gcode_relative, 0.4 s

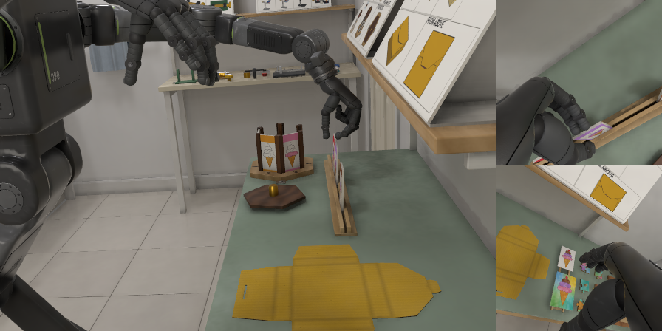R 360 -331 1162, 0 0 -100, 97 -26 0, 96, tips 15 -12 123, 21 106 124, 4 106 125, -13 107 122, -28 104 102. L 615 226 909, -24 -12 -96, -97 4 24, 12, tips 13 -18 124, 20 -45 120, 5 -46 118, -9 -38 59, -21 -38 54. Camera 522 -1020 1259, -10 95 -31, 99 7 -9

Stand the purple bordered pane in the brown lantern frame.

T2 G91 G1 X6.8 Y0.2 Z-17.8 A0.0 B0.0 C0.0 S12.6
